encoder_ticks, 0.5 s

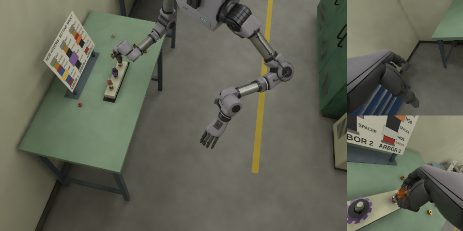R joints -8 6 88 -30 -89 107, 316 -418 123, 0 0 -100, -24 -97 0, 30, tips 15 22 124, 22 67 125, 5 68 125, -12 42 56, -28 40 51. L joints -24 56 122 30 -53 33, 408 432 305, 0 0 -100, -100 0 0, 96, tips 15 12 123, 26 -105 124, 5 -106 125, -16 -106 122, -40 -102 103. Torso joints 738. Base. Camera 1055 725 1677, -38 -32 -87, -69 72 3
1955,2113,3045,1704,1030,3267,30,15,22,124,22,67,125,5,68,125,-12,42,56,-28,40,51,1780,2680,3433,2392,1439,2420,96,15,12,123,26,-105,124,5,-106,125,-16,-106,122,-40,-102,103,738,0,0,2048

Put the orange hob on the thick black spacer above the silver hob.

1950,2117,3093,1706,994,3244,36,14,18,124,23,71,125,5,72,125,-12,43,56,-28,40,51,1780,2680,3432,2392,1439,2419,96,15,12,123,26,-105,124,5,-106,125,-16,-106,122,-40,-102,103,738,0,0,2048
